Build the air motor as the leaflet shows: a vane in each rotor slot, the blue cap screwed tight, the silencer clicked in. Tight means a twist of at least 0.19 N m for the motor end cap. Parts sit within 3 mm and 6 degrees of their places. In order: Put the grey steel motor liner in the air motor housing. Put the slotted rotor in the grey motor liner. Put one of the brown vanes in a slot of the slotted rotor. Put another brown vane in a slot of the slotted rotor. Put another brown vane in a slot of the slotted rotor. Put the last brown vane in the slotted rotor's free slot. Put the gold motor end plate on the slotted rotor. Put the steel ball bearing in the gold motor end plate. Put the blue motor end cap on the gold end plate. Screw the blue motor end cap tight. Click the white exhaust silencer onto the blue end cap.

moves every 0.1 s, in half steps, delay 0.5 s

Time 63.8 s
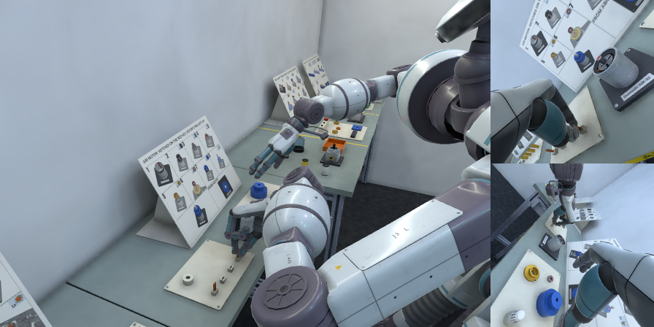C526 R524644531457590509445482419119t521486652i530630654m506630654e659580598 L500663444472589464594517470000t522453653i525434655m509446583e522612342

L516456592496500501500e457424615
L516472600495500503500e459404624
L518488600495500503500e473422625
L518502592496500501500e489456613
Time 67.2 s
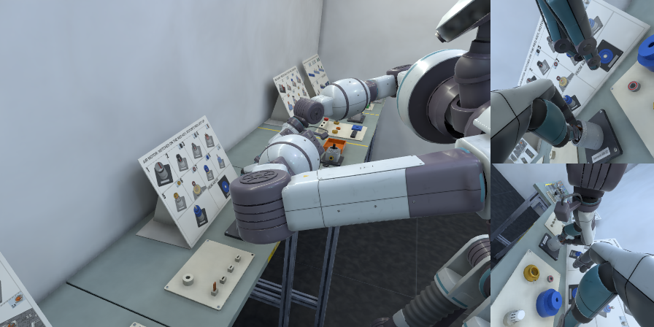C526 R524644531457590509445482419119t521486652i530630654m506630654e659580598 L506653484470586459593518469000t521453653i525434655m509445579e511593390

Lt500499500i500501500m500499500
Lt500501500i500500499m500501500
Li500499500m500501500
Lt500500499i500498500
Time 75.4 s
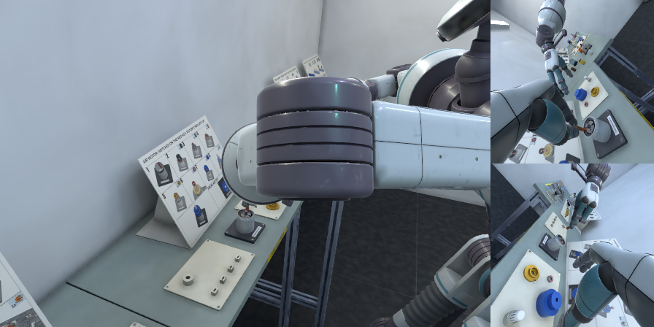C526 R524644531457590510445482419119t521486652i530630654m506630654e659580598 L506641472467588534461520410000t521451653i525432655m509445579e517536336

hold
hold
L501502502500496500500
L501502502500490500500
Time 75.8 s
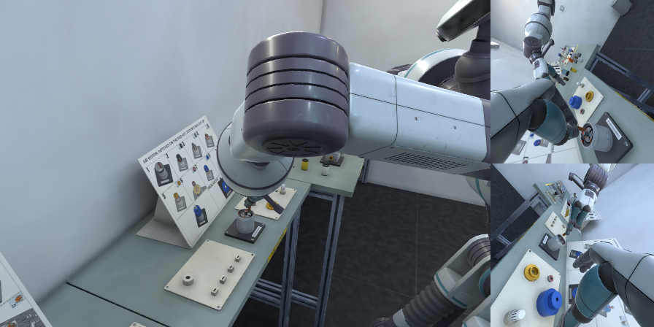C526 R524644531457590509445482419119t521486652i530630654m506630654e659580598 L508646477467586539447518417000t521451653i525432655m509445579e515531348

L502502501500488500500
L500500500500490500500
L502500501502490501500
L501500502502490501500
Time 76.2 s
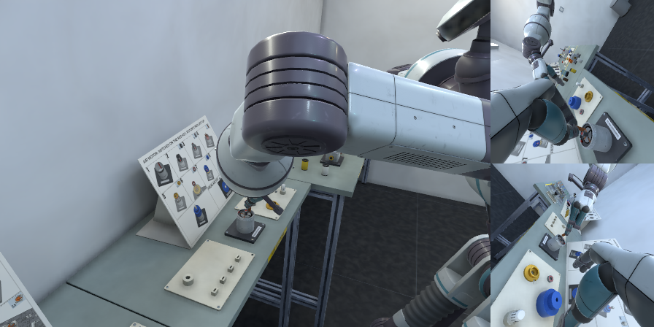C526 R524644531457590509445482419119t521486652i530630654m506630654e659580598 L508646478467586540447518417000t521451653i525432655m509445579e515531348

L502502501500490500500
L501500502500488500500
L501502502502488501500e508576471
L500502500502490501500
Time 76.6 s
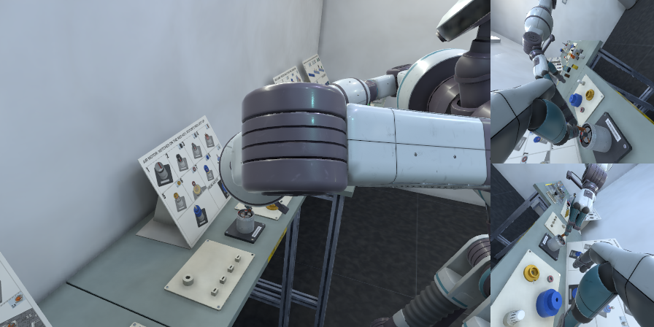C526 R524644531457590509445482419119t521486652i530630654m506630654e659580598 L508647478465586537453518414000t521451653i525432655m509445579e514543340

L502500501500490500500
L501502502500490500500
L501506502499492502500
L499508502
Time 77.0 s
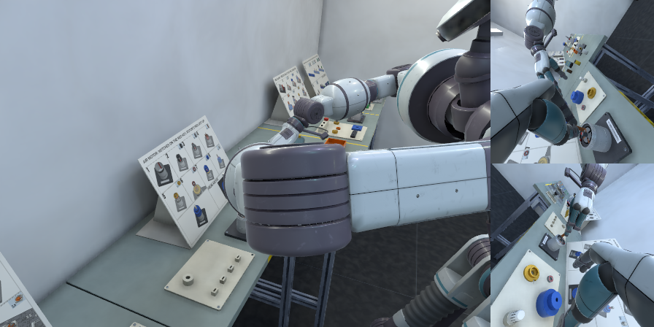C526 R524644531457590509445482419119t521486652i530630654m506630654e659580598 L509647478462586534460518410000t521451653i525432655m509445579e515557334

L500512500
L500512500502500501500
L500512500
L500512500
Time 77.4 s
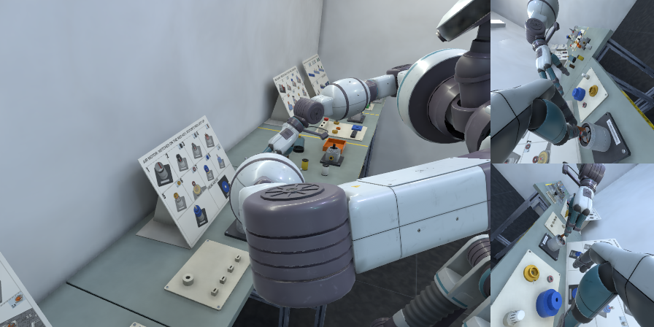C526 R524644531457590509445482419119t521486652i530630654m506630654e659580598 L509647478460586531466518408000t521451653i525432655m509445579e516568330

L500508500
L500508500
L500506500
L500510500
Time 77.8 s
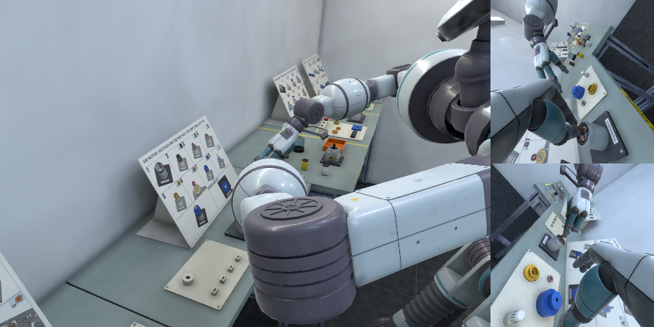C526 R524644531457590509445482419119t521486652i530630654m506630654e659580598 L509649478458586530468518407000t521451653i525432655m509445579e517572330

L500512500
L500512500
L500510500
hold
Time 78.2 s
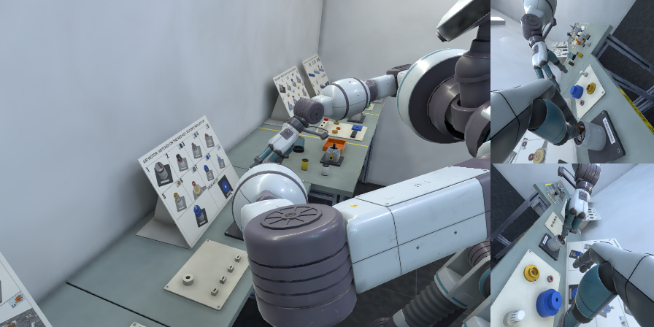C526 R524644531457590509445482419119t521486652i530630654m506630654e659580598 L509651478458586531468518407000t521451653i525432655m509445579e517574329

hold
hold
L498500501
hold
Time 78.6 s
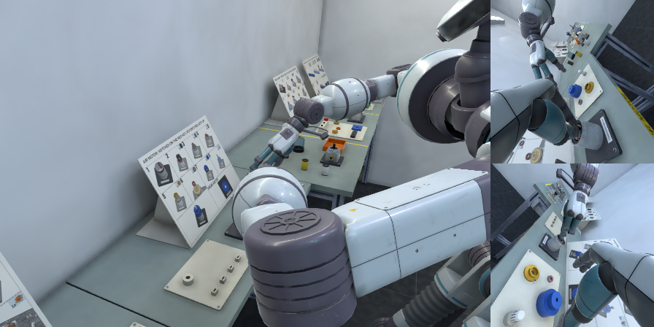C526 R524644531457590509445482419119t521486652i530630654m506630654e659580598 L509654478458586531468518407000t521451653i525433655m509445579e517576330

hold
hold
Rm500499500
Ri497500500m500482500
